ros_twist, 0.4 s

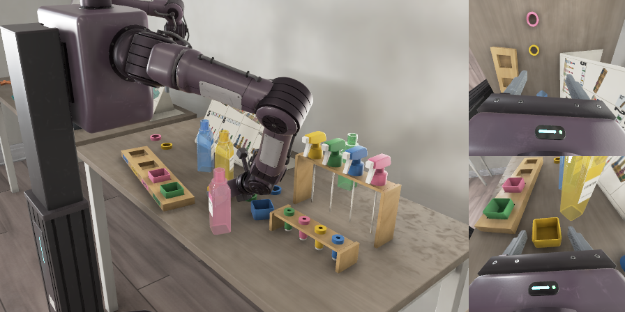R 345 -104 34, 0 87 -50, 100 0 0, 84. L 478 346 236, 0 0 -100, 98 -17 0, 80. Base. Camera -390 -1094 679, 57 72 -40, 79 -62 0

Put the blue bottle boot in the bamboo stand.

right_twist: {linear: {x: 0.001, y: -0.106, z: 0.078}, angular: {x: -0.22, y: 0.00, z: 0.01}}
right_gripper: {position: 0.084}
left_twist: {linear: {x: -0.001, y: -0.002, z: 0.001}, angular: {x: 0.00, y: 0.00, z: 0.00}}
left_gripper: {position: 0.080}
cmd_vel: {linear: {x: 0.000, y: 0.000}, angular: {z: 0.000}}
